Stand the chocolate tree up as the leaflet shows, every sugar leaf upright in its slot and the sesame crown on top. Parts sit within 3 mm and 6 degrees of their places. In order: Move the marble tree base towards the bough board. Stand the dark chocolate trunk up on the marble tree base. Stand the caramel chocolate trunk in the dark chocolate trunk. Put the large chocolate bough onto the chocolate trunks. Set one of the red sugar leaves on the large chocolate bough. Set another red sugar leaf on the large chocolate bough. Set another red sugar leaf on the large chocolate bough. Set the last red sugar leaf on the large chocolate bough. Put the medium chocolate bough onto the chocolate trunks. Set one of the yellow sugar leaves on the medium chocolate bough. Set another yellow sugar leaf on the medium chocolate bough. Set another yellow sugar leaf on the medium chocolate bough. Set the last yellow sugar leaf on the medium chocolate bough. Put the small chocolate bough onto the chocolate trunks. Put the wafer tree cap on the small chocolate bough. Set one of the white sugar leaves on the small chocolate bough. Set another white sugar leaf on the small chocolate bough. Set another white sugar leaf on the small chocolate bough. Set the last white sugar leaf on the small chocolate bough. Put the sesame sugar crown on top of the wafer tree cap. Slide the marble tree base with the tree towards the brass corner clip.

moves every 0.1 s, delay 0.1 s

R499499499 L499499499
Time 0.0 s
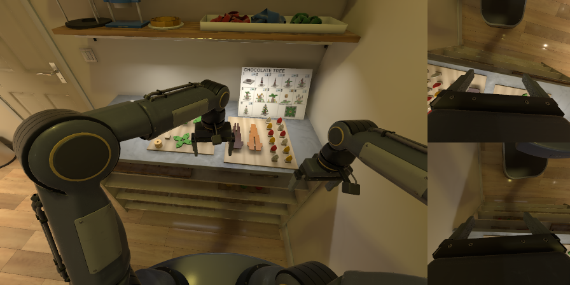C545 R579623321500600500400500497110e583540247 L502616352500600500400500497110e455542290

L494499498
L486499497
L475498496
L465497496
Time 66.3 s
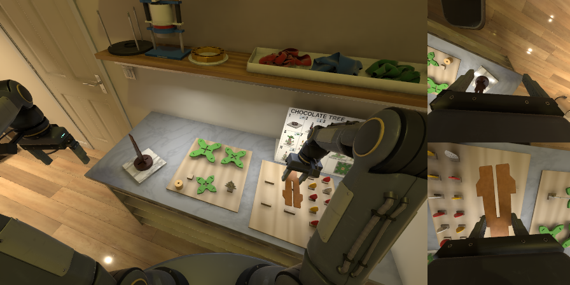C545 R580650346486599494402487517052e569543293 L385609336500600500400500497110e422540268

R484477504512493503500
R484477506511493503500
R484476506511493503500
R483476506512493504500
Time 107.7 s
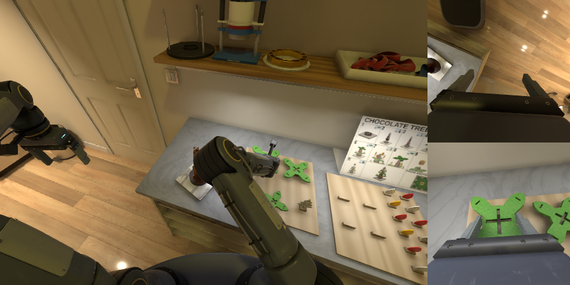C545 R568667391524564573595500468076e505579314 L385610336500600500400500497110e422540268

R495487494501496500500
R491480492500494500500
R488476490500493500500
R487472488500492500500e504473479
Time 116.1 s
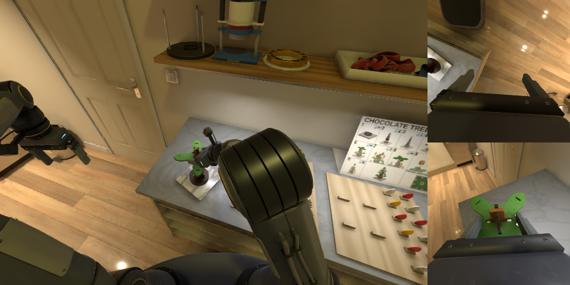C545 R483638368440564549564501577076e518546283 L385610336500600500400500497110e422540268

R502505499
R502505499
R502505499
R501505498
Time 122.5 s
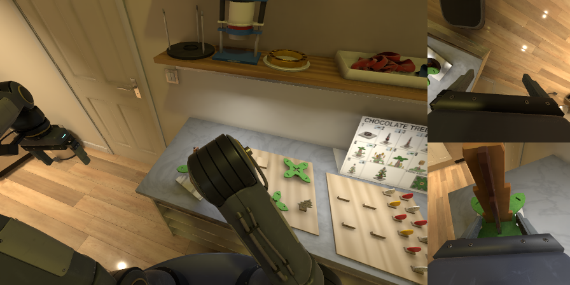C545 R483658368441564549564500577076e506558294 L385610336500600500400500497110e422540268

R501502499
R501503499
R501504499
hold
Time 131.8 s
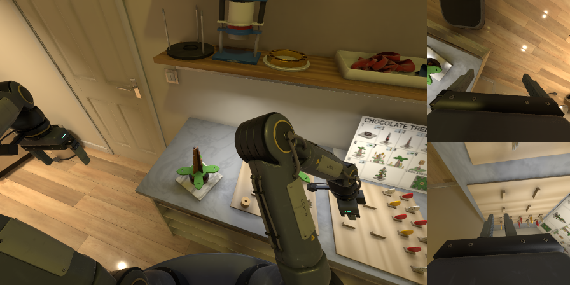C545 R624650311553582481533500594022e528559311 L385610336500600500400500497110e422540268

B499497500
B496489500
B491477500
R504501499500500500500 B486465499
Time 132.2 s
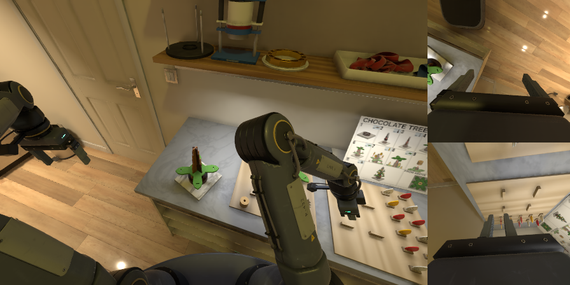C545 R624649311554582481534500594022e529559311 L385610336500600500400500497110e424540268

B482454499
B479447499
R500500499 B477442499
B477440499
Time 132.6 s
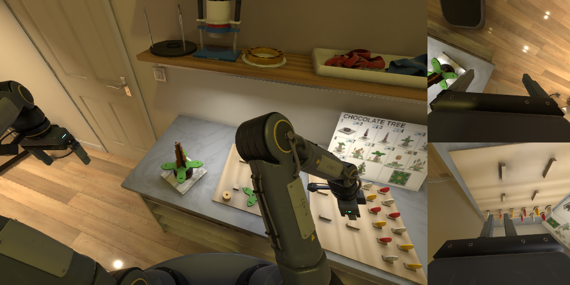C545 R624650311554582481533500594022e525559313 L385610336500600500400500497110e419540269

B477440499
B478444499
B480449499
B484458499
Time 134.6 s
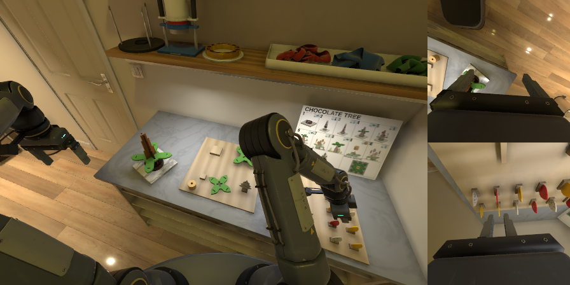C545 R624662312554582480534501594022e532564318 L385610336500600500400500497110e422540268

R500512500
R500505500
hold
hold
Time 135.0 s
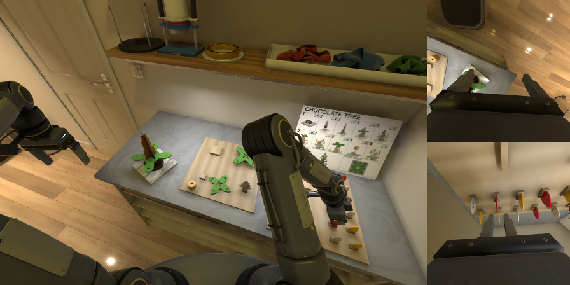C545 R624665313554582480534500594022e533566320 L385610336500600500400500497110e422540268

hold
R500502499
R500505499500499500500
R500506498
R501505498
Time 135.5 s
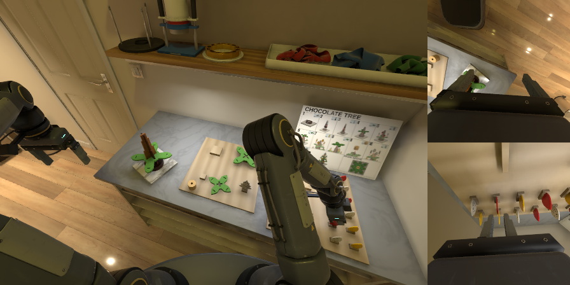C545 R623666313554582481533501595022e533566320 L385610336500600500400500497110e422540268

R500505499
R500506499501500501500
R500506499
R501506499
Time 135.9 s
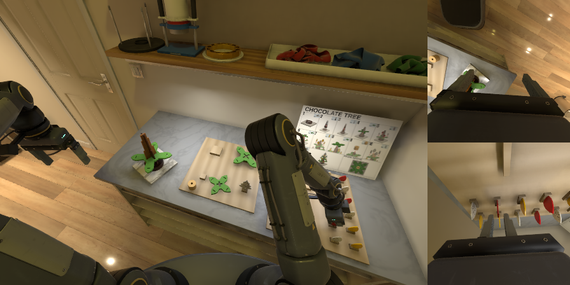C545 R623669312553582481533500594022e535567321 L385610336500600500400500497110e422540268

R501506499
R501506499
R500505500
R500506500
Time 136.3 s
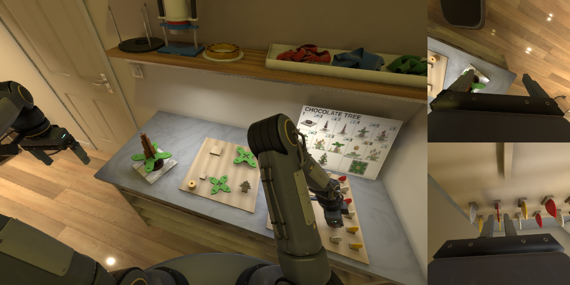C545 R623671312553583481533500594022e536568322 L385610336500600500400500497110e422540268

R501506499
R501506498
R500504499
R500502499
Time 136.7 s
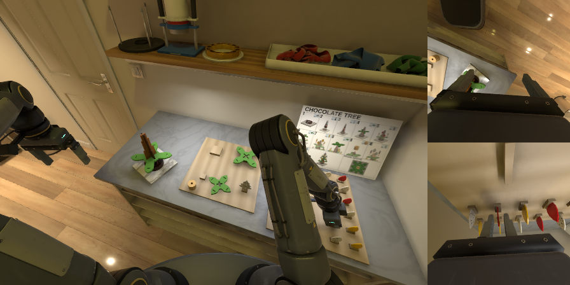C545 R623674312553583481533500594022e538570324 L385610336500600500400500497110e422540268

hold
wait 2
R500499499500500500497
R500499499500500500508
hold
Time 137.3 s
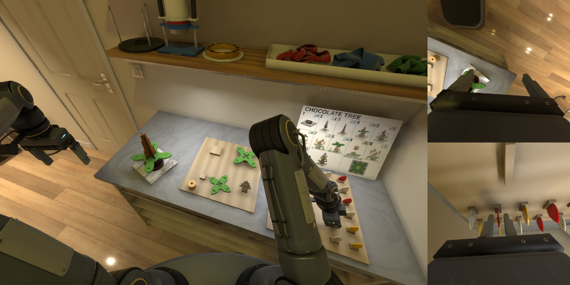C545 R623674312553583481533500595022e538570324 L385610336500600500400500497110e422540268

hold
R501500499500500500497
hold
hold
hold
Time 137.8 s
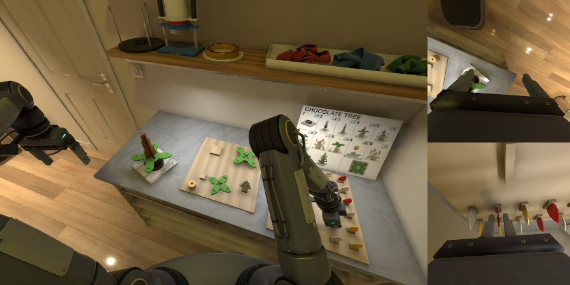C545 R623674312553582481533500595016e538570324 L385610336500600500400500497110e422540268

R500499499500500500497
hold
hold
hold
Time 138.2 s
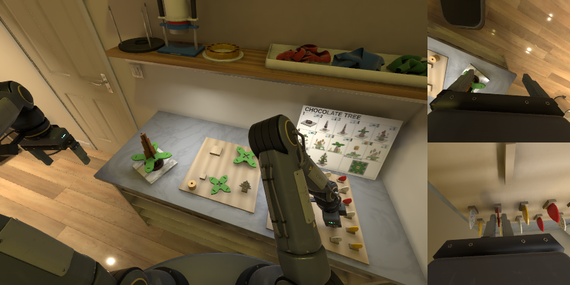C545 R623674312553582481533500595012e538570324 L385610336500600500400500497110e422540268

R501500499500500500497
hold
R500500499500500500497
hold
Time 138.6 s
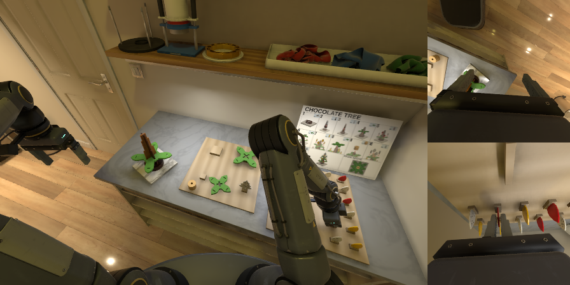C545 R623674312554582481533501595003e537570324 L385610336500600500400500497110e422540268

R500500499500500500497
hold
hold
R501500499501500500508
hold
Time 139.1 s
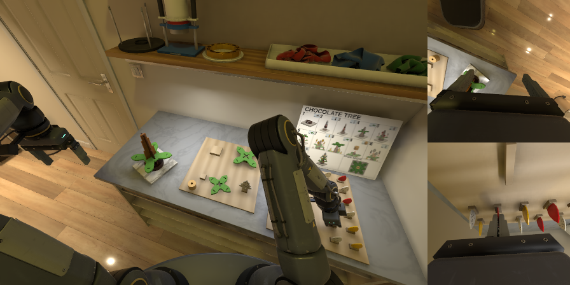C545 R623674312554582481533501595001e538570324 L385610336500600500400500497110e422540268

hold
hold
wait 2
R500499499
R500498499
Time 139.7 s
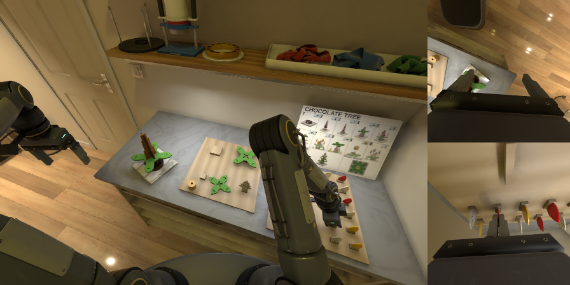C545 R623674312554582482533500594002e538569324 L385610336500600500400500497110e422540268

R501496499
R501494499
R500494499
R500494498
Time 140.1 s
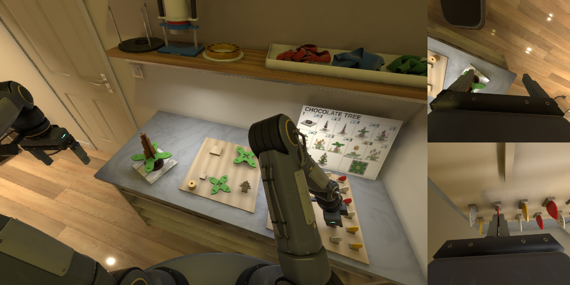C545 R623672312554582482533500595002e537568323 L385610336500600500400500497110e422540268

R500494498
R500493499
R500493499
R500493499
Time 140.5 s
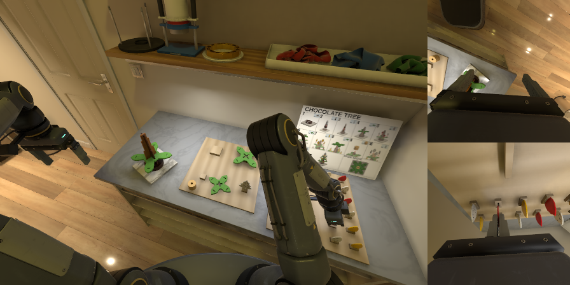C545 R623669312554582482533500595002e535567321 L385610336500600500400500497110e422540268

R501495499
R501496499
hold
hold
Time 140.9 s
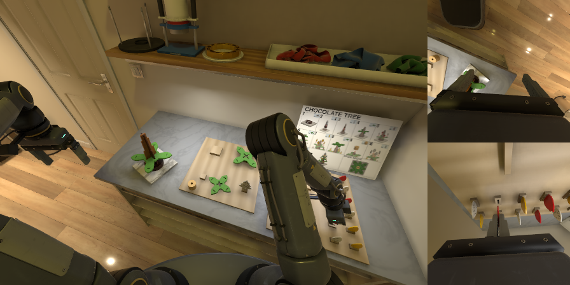C545 R623668312554582482533500595002e535566320 L385610336500600500400500497110e422540268

hold
R496494502500499500500
R491486505500498500500
R484477509500497500500
R480471512500496500500
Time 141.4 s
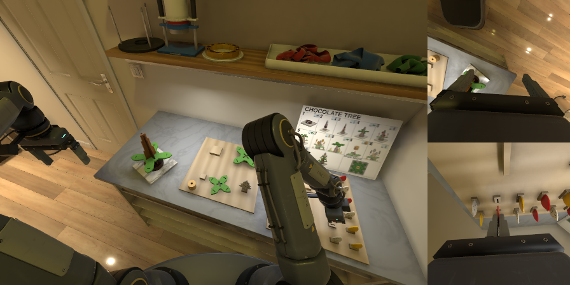C545 R620664314554582483531500595002e528563316 L385610336500600500400500497110e422540268

R479469513499496500500
R480469514499496500500
R481468514500496500500
R482469513500495500500
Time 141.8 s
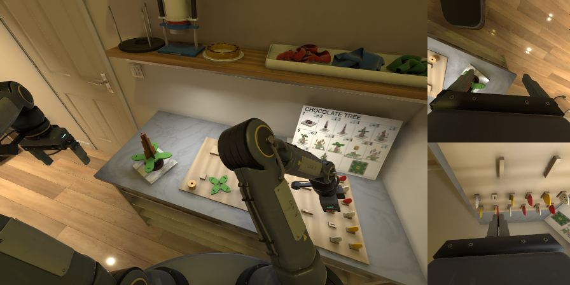C545 R611650320555582486525500597002e515560305 L385610336500600500400500497110e422540268

R485476510
R491486506500498500500
R497494502
R500498500
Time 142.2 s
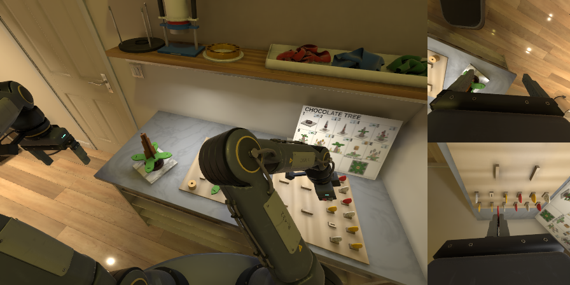C545 R606642324556582488520500598002e510559300 L385610336500600500400500497110e422540268

hold
hold
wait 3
R502500499
hold
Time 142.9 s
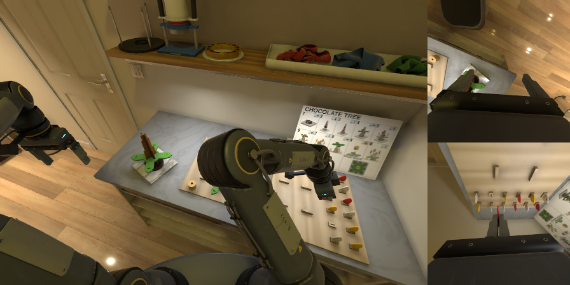C545 R606641324555582488520500598002e510559299 L385610336500600500400500497110e422540268

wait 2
R500500499
R498502503500499500500
R492504509500498500500e499500499
R486507516500497500500e499498496
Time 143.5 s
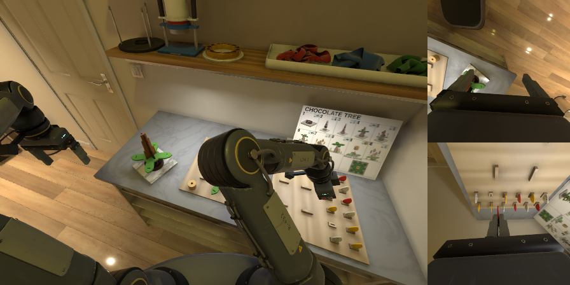C545 R605642324556582489520500598002e510559299 L385610336500600500400500497110e422540268

R478509522500495500500e499497494
R471511527500494500500e499496493
R463510532500493501500e501494492
R456508536500492501500e505491491
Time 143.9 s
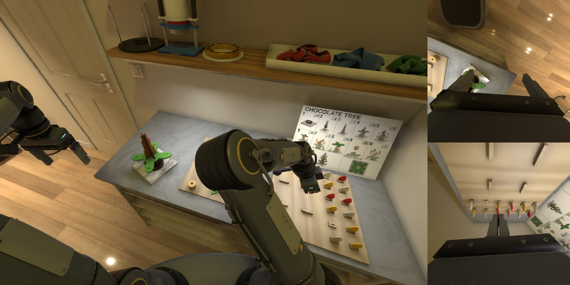C545 R594646335557582492512501599002e509558296 L385610336500600500400500497110e422540268

R450503537500492501500e509487491
R448497536501492500500e515485492
R447491535501492500500e520485495
R450486531500493501500e523487499
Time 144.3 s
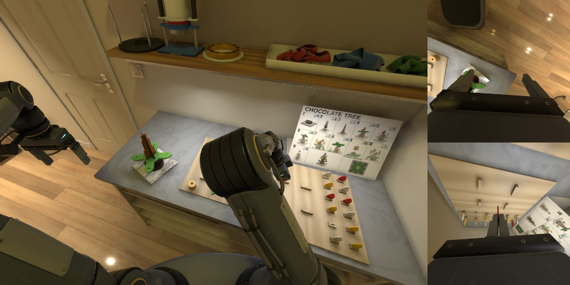C545 R572647351557582499500501600002e515552293 L385610336500600500400500497110e422540268

R452482527500494501500e523489503
R455478524500495500500e522492505
R458475520500496500500e520495507
R464475516e517498508
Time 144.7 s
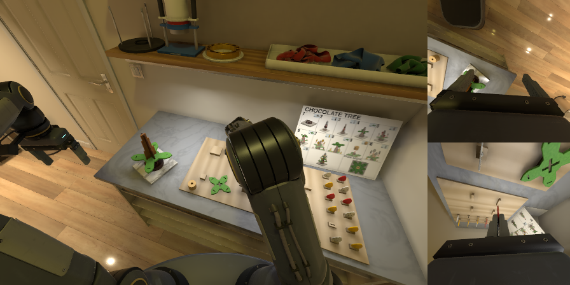C545 R551638363557582504492501600002e524548294 L385610336500600500400500497110e422540268

R468475513501499501500e514500509
R472476511e511501509
R478478507500499500500e508502508
R484482505e505502507
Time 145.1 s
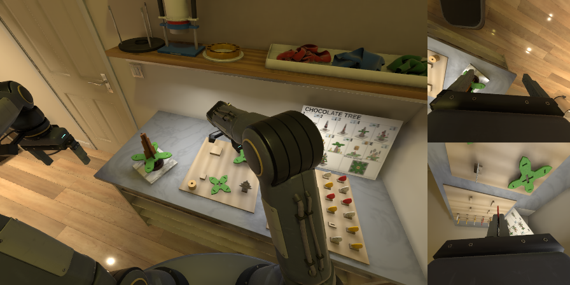C545 R538628368556583506490500600002e529548297 L385610336500600500400500497110e422540268

R489487503
R495493501
R499497499e502501503
hold
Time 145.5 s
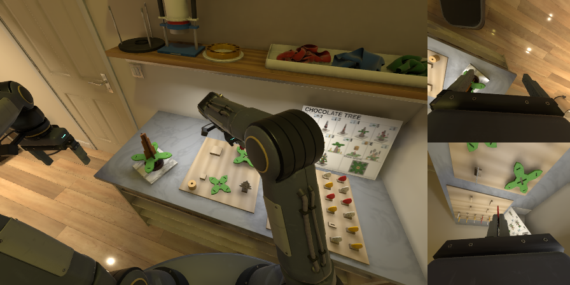C545 R533623370556582506490500599002e530548298 L385610336500600500400500497110e422540268

R501499499
hold
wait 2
B501502500
B503508500
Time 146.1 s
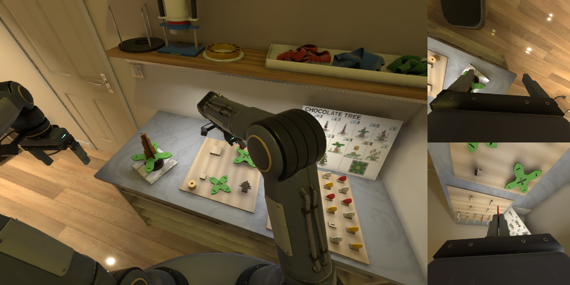C545 R533623370556582506490500599002e530548299 L385610336500600500400500497110e422540268

B506517500
B509525500
B512533501
B515541501
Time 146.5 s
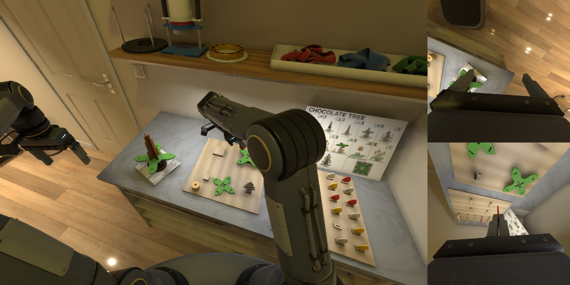C545 R533623370556582506490500599002e527549300 L385610337500600500400500497110e420540269

B518547500
B520552500
B521557501
B522561501
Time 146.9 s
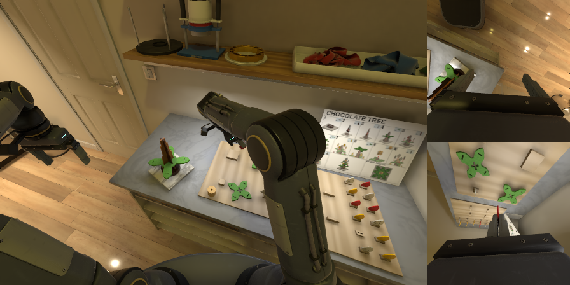C545 R533623370556582506490500599002e527548300 L385610336500600500400500497110e419540269

B524565501
B525566501
B525566501
B524565501
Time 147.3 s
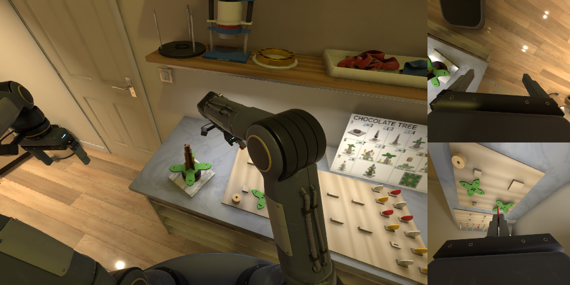C545 R533623370556582506490500599002e527548300 L385610336500600500400500497110e419540269

B524565501
B523562501
B522558501
B520554500
